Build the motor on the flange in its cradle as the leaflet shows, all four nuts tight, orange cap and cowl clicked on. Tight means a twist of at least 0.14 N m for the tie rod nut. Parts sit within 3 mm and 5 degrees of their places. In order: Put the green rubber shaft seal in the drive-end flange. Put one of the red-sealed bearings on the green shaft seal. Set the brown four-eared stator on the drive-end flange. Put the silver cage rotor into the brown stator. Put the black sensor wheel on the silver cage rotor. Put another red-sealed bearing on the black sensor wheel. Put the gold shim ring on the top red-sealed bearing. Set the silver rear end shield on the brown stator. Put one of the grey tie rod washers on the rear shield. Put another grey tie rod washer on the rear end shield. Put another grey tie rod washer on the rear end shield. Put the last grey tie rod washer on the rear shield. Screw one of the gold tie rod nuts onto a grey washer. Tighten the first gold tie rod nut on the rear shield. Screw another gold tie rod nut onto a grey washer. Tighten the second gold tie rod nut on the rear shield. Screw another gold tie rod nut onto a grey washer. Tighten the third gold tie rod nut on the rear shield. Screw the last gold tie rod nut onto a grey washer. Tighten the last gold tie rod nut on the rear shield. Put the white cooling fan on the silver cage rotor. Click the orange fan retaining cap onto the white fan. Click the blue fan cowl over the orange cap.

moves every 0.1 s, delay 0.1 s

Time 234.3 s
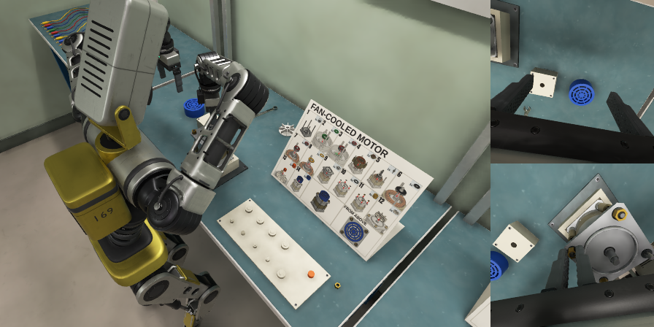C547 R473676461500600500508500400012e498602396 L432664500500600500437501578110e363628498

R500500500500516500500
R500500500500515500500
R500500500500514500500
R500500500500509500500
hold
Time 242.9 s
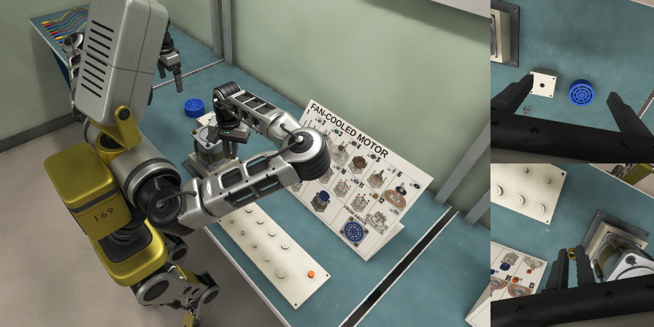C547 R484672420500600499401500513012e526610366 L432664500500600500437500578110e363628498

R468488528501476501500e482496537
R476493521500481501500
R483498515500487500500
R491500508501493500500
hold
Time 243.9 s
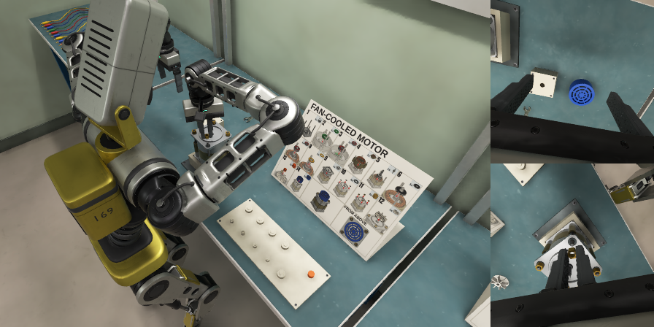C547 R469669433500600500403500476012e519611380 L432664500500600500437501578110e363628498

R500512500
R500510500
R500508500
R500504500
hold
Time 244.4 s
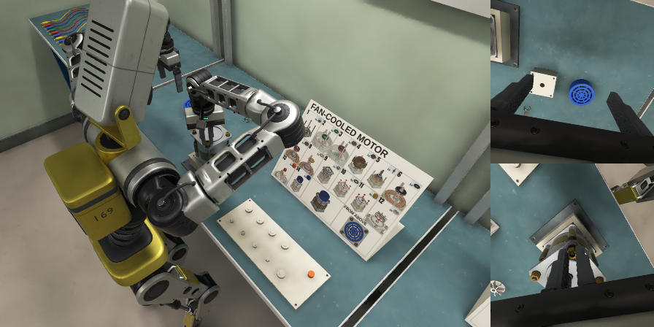C547 R469675433500600500403500476012e520613381 L432664500500600500437501578110e363628498

hold
R500501500500518500500
R500501500500537500500e495489498
R500501500500549500500
R500501500500554500500e493484497
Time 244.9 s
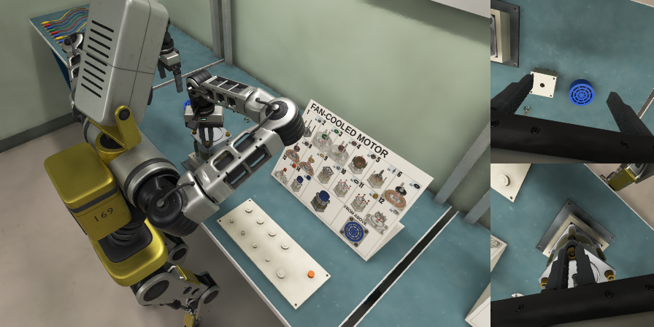C547 R469675433500600500402500521012e518609380 L432664500500600500437501578110e363628498

R500501500500556500500
R500501500500556500500e491483497
R500501500500556500500
R500501500500557500500e489483496
R500501500500557501500
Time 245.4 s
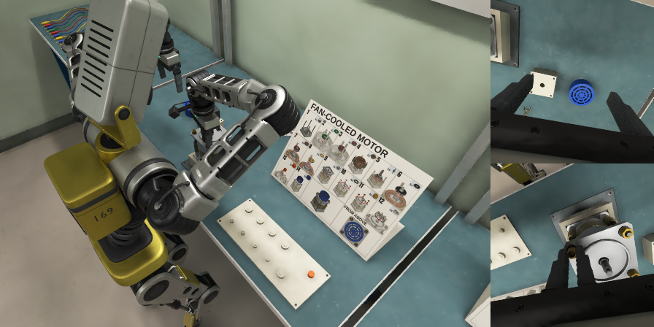C547 R469675433500600500469500595012e513600379 L432664500500600500437501578110e363628498

R500501500500556501500e487482497
R500501500500556500500
R500501500500557500500
R500501500500557500500e481482497
R500500500500556500500
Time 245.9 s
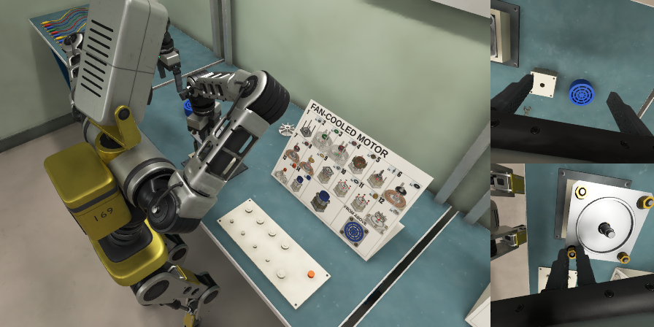C547 R469675433500600500567500575012e505591377 L432664500500600500437500578110e363628498

R500500500500556500500
R500500500500557500500e476482499
R500500500500556500500
R500500500500556500500
R500500500499556500500e470485499
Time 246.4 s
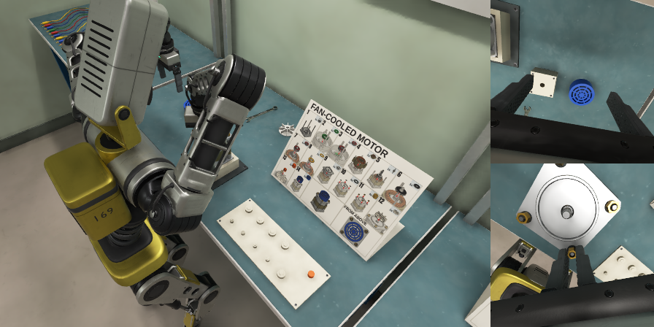C547 R469675433500600500598500480012e493582376 L432664500500600500437500578110e363628498

R500500500499556500500
R500500500500556499500e482492500
R500500500500556499500e494497500
R500500500500556500500e501500500
R500500500500557500500e502501500
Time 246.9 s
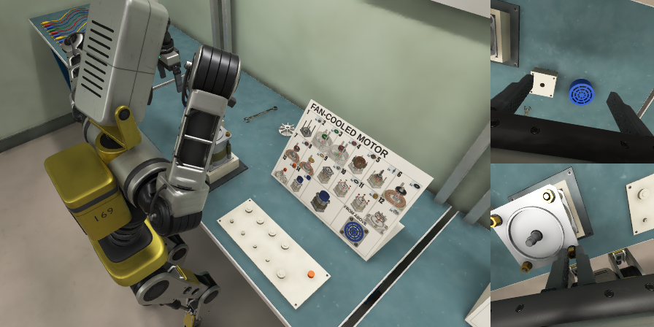C547 R469675433500600500532500405012e485578376 L432664500500600500437501578110e363628498

R500500500500557500500e501500500
R500500500500553500500e499499500
R500500500500533500500
R500500500500512500500
hold
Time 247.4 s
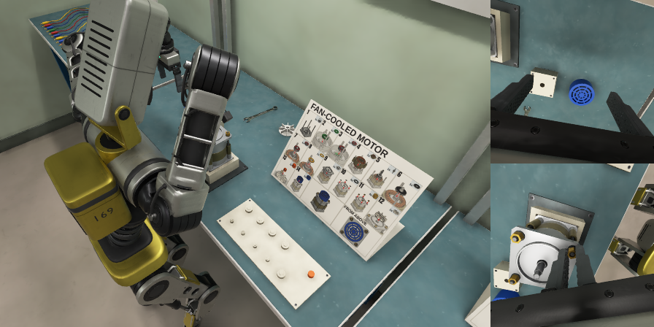C547 R469675433501600500462500408012e485578376 L432664500500600500437501578110e363628498

hold
R500500500500500500514
R500500500500500500509
hold
hold
hold
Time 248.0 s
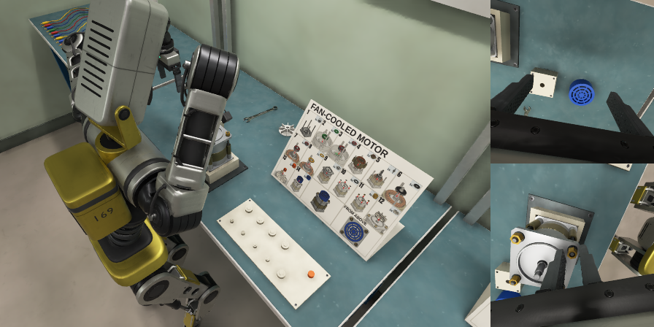C547 R469675433501600500462500408021e485578376 L432664500500600500437501578110e363628498

R500499500
R500499500500488500500
R500500500500466501500
R500501500500449501500
R501500500500444500500
R500500500500444499500
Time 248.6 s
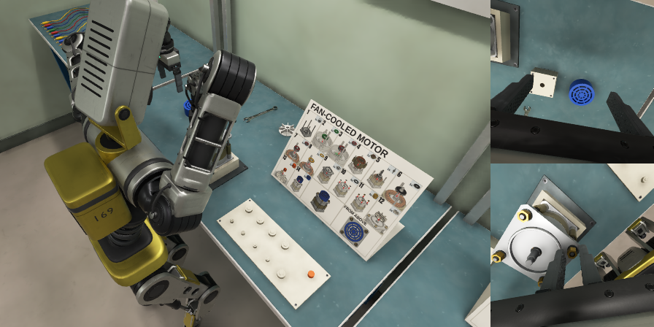C547 R470675433500600500525500403021e495583376 L432664500500600500437501578110e363628498

R500500500500444500500
R500500500500444500500
R500500500500444500500
R500500500500443500500
R500500500500443500500e517517502
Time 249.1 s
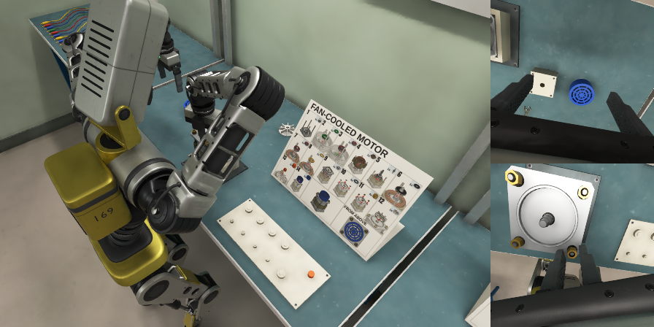C547 R469675433500600500596500473021e507593378 L432664500500600500437501578110e363628498

R500500500500444500500
R500500500500444500500
R500501500500444500500
R500500500500444500500e511516503
R500500500500443500500
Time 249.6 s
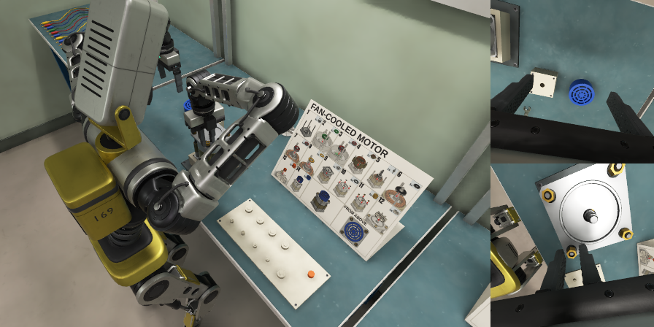C547 R470675433500600500572500570021e515602379 L432664500500600500437501578110e363628498

R500500500500443500500
R500501500500444500500e508516503
R500500500500444500500
R499500500500444500500
R500500500500443500500e505514503
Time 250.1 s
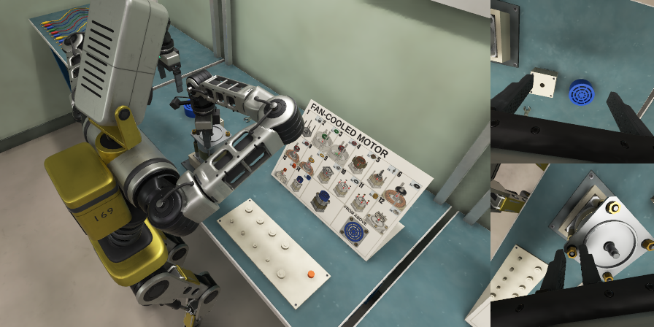C547 R469675433500600500476500597021e519611381 L432664500500600500437501578110e363628498

R500500500500443500500
R500500500500444500500
R500500500500444500500
R500500500500443499500e503511503
R500501500500449499500
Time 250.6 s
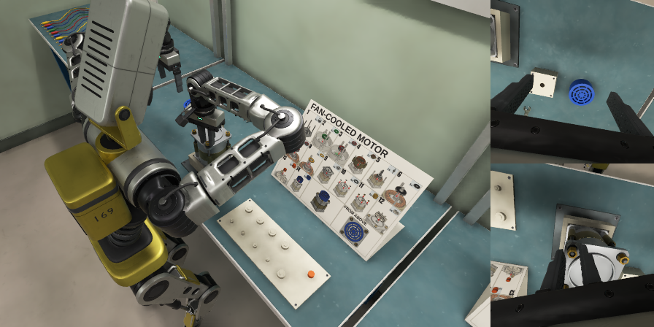C547 R470675433500600500404500527021e522618382 L432664500500600500437501578110e363628498

R499501500500461500500
R500500500500476500500
R500500500500489500500
hold
R500500500
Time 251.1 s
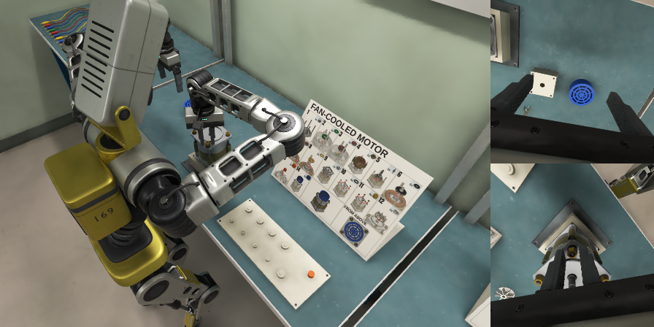C547 R469675433500600500401500487021e522621383 L432664500500600500437501578110e363628498

R500500500500501500487
hold
hold
hold
R500500500500502500495
R500500500500511500500
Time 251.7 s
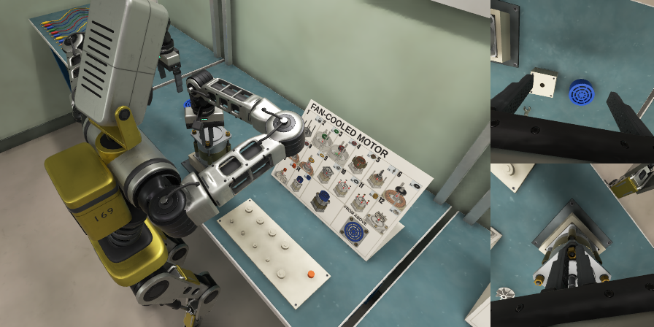C547 R469675433500600500401500489012e522621383 L432664500500600500437501578110e363628498

R500500500500524500500
R500500500500539500500e497488498
R500500500500550500500
R500500500500555500500
R500500500500556500500
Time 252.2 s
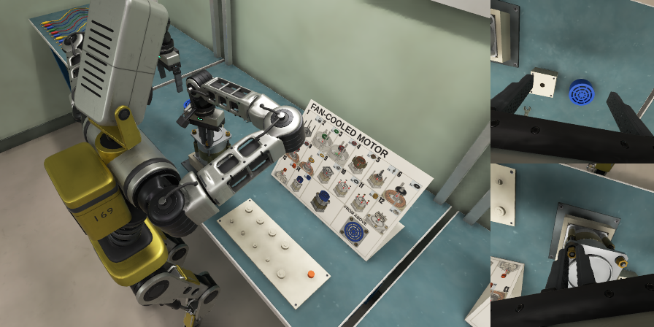C547 R469675433500600500419500558012e521616382 L432664500500600500437501578110e363628498

R500500500500557500500e495485497
R500500500500557500500
R500500500500556500500
R500500500500556501500e493484496
R500500500500557500500
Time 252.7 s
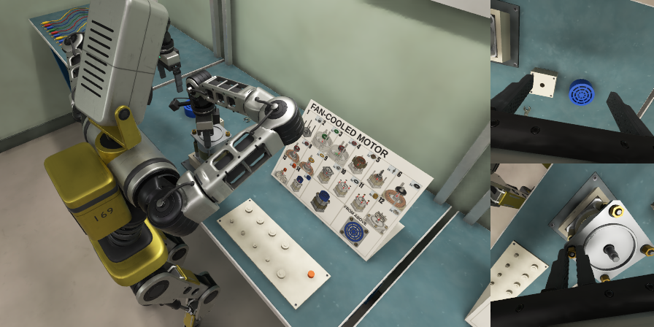C547 R469675433500600500510500600012e518608380 L432664500500600500437501578110e363628498

R500500500500557500500
R500500500500556500500
R500500500500556500500e489482496
R500500500500557500500
R500500500500557500500
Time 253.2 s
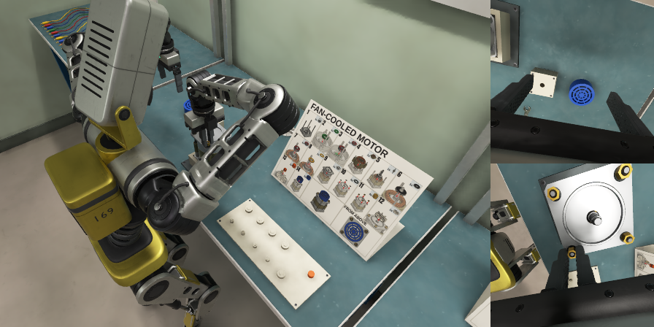C547 R469675433500600500591500541012e513599378 L432664500500600500437501578110e363628498

R500500500500556500500e486481497
R500500500500556500500
R500500500500556500500
R500500500500557500500
R500500500500557500500e478481497
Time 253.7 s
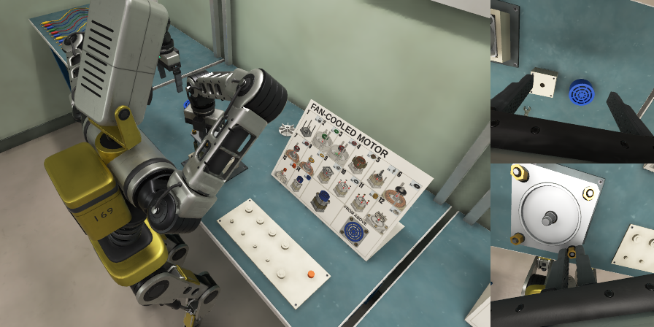C547 R469675433500600500581500442012e505590377 L432664500500600500437501578110e363628498

R500500500500556500500
R500500500500556500500
R500500500500556500500
R500500500499556500500
R500500500499553500500
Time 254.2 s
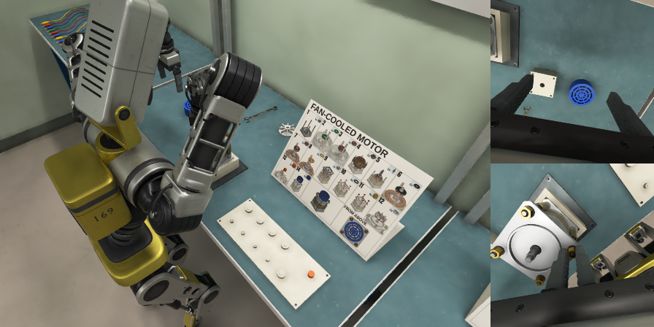C547 R469675433500600500490500400012e492581376 L432664500500600500437501578110e363628498

R500500500500533500500
R500500500500512500500
hold
hold
R500500500500500500514
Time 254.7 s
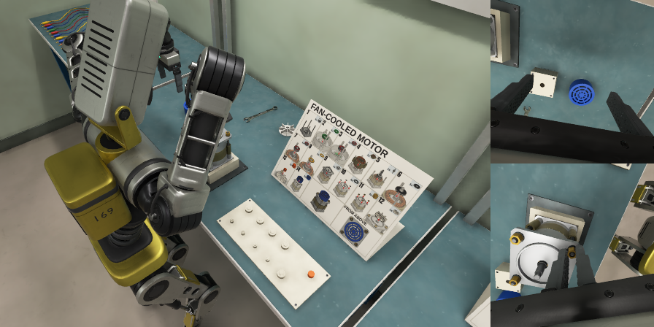C547 R469675433500600500461500408012e487579376 L432664500500600500437501578110e363628498

R500500500500500500509
hold
hold
R500500500500496500500
R500500500500476500500
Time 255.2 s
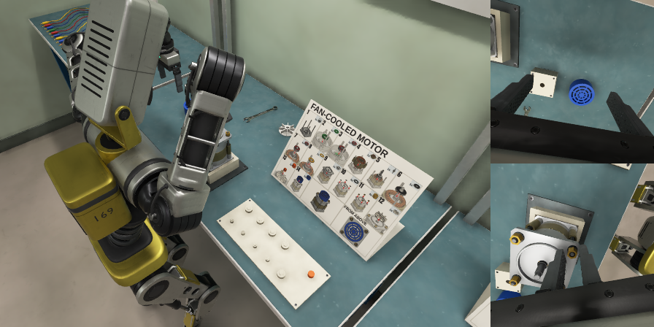C547 R469675433500600500463500407021e487579376 L432664500500600500437501578110e363628498

R500500500500455500500
R501500500500446500500
R501500500500444500500
R500500500500444500500e522515502
R500500500500444500500
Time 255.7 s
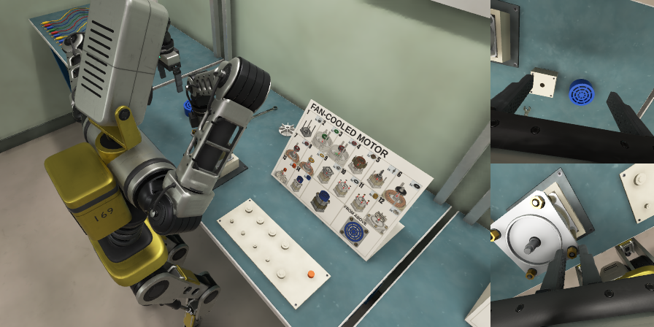C547 R470675433500600500553500415021e500587377 L432664500500600500437501578110e363628498

R500500500501444500500
R500500500501443500500
R500500500500443500500
R500500500500444499500e514517504
R500500500500444500500
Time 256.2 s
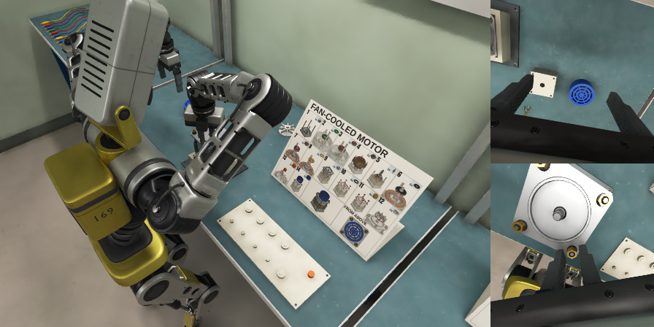C547 R470675433500600500600500504021e511596378 L432664500500600500437501578110e363628498

R500500500500444500500
R500501500500444500500e511516503
R500501500500443500500
R499500500500443500500
R500500500500444500500
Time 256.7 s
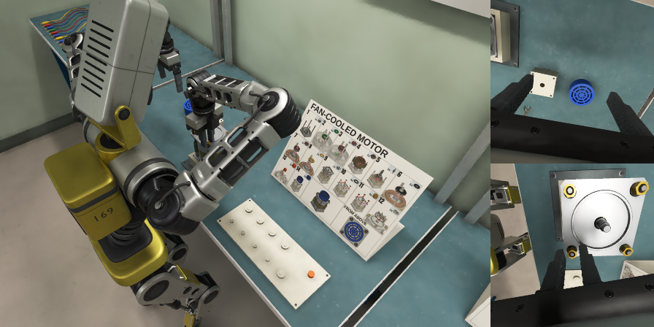C547 R469675433500600500546500589021e517606380 L432664500500600500437501578110e363628498

R500500500500444500500e506514503
R500500500500444500500
R500500500500443500500
R500500500500443500500
R500500500500444500500e504512503
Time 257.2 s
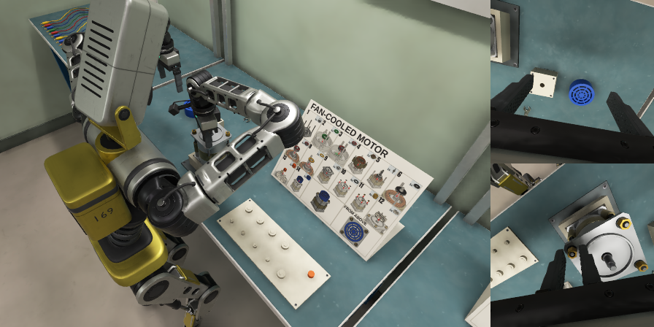C547 R469675433500600500446500584021e520614382 L432664500500600500437501578110e363628498

R500500500500444500500
R500500500500443500500
R500501500500445500500
R500500500500455500500e501507502
R500500500500468499500
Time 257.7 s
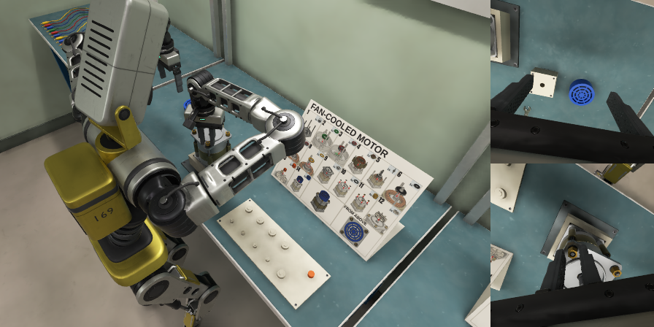C547 R470675433500600500400500503021e522621383 L432664500500600500437501578110e363628498

R500500500500483499500
R500500500500494500500
R500500500
hold
R500500500500500500487
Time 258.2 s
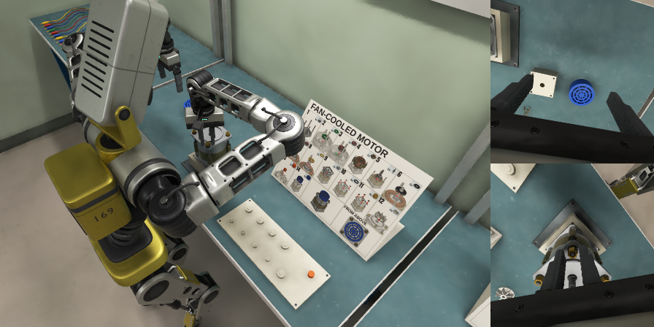C547 R470675433500600500401500487021e522621383 L432664500500600500437501578110e363628498

hold
hold
hold
R500500500500502500500
R500500500500512500495
R500500500500524500500
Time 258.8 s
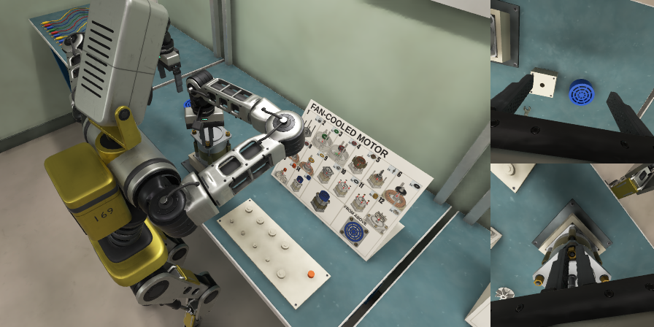C547 R469675433500600500400500490012e522621383 L432664500500600500437501578110e363628498

R500500500500539500500
R500500500500550500500
R500500500500555500500e496485497
R500500500500557500500
R500500500500557500500
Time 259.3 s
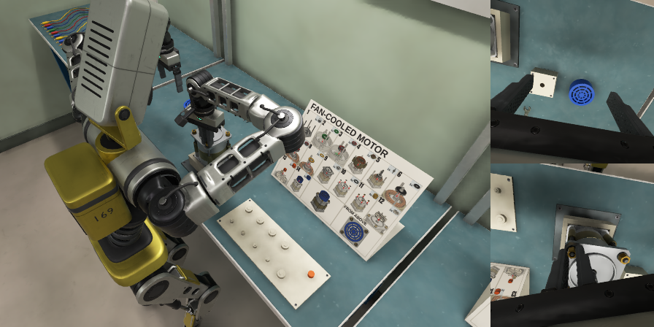C547 R469675433500600500425500566012e520615382 L432664500500600500437501578110e363628498

R500500500500556500500
R500500500500556500500e494484496
R500500500500557500500
R500500500500557500500
R500500500500557500500
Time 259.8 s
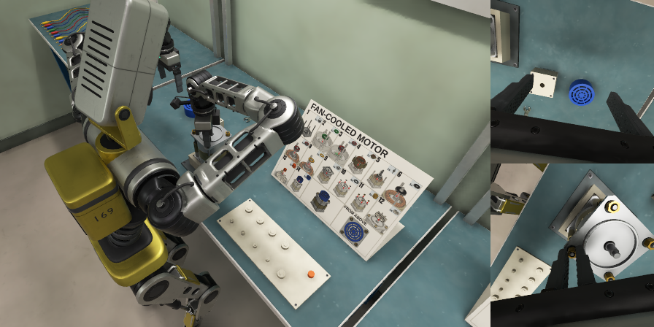C547 R469675433500600500520500598012e517607380 L432664500500600500437501578110e363628498

R500500500500556500500e491482497
R500500500500556500500
R500500500500557500500
R500500500500557500500e487482497
R500500500500556500500
